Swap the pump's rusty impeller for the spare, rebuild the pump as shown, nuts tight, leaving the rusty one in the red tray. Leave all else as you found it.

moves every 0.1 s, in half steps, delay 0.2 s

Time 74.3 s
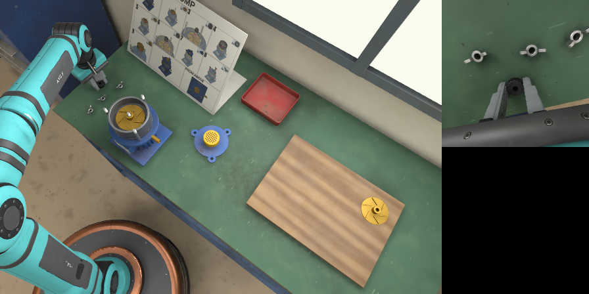C569 R399730400500600500436500423027

R500498497500500500514
R500498497500500500508
hold
hold
R502494499
R502472499
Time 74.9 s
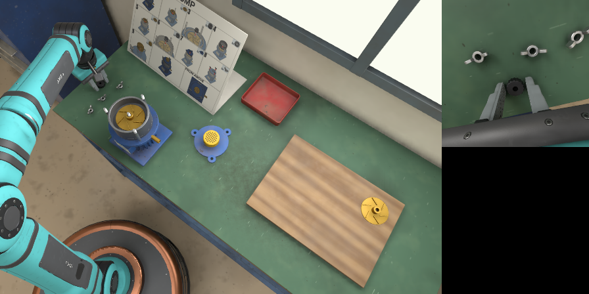C569 R399730399500600500436500423035

R502446496
R507412489
R515392480
R526380466
R537382451500500500503
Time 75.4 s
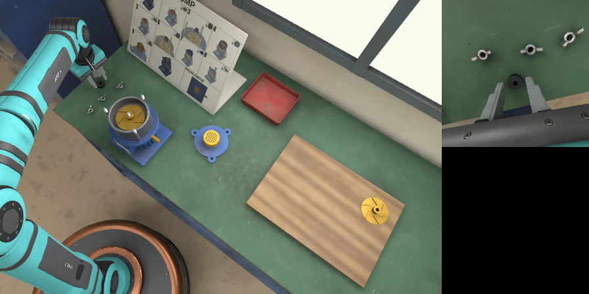C569 R399721399500600500436500423035

R552392437
R560402425500500500497
R568416416
R571426410
R575436405
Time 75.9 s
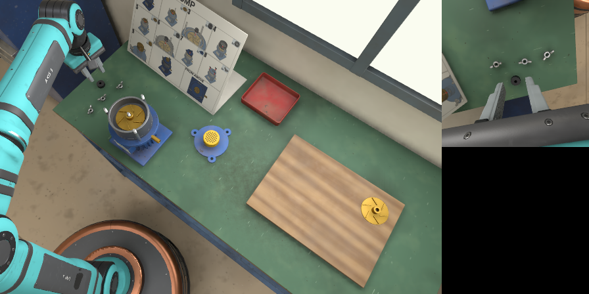C569 R408699388500600500436500423033

R579442401
R580450398
R581456397
R581460397
R581466397
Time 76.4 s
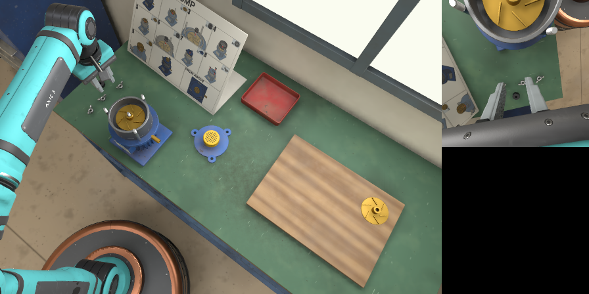C569 R422688371499600500437500423033

R572472408
R559478423
R537486451
R521494475
hold
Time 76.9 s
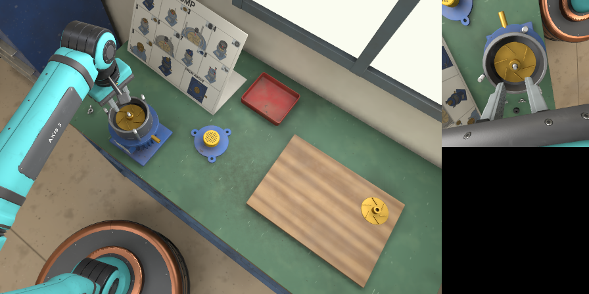C569 R438681351499600500437500423033

R502498496
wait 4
R497498497
hold
hold
R499522498
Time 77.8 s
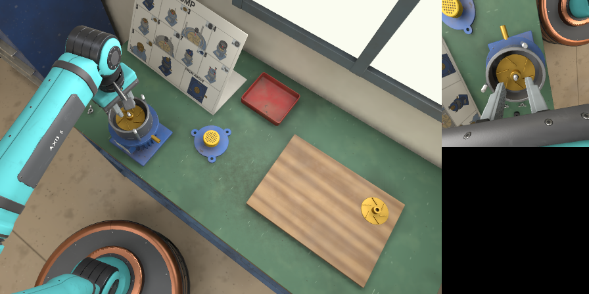C569 R440681349500600500436500423033

R499546498500498500500
R499558498
R499554498
R499534498
R499520498
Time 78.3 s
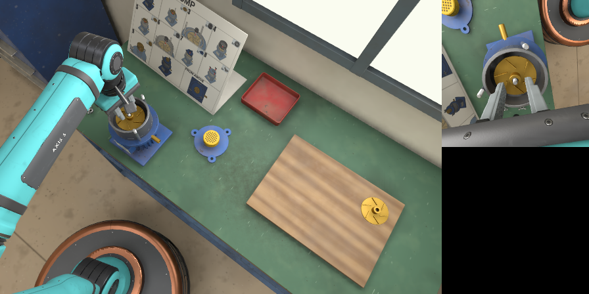C569 R439687349500600500437500422033

hold
hold
hold
R500498497500500500467
hold
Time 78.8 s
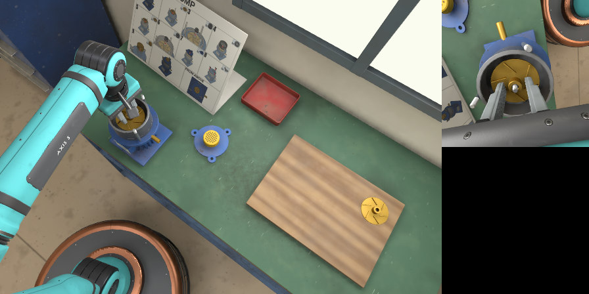C569 R439692349500600500437500422033

hold
hold
R499486498
R499466498
R499440498
R499418498
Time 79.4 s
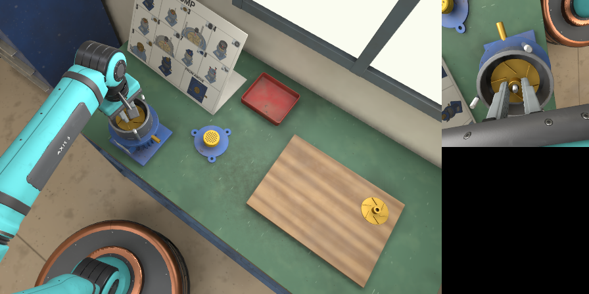C569 R439691349500600500437500422022

R500422497
R500446497
hold
R499490498
hold
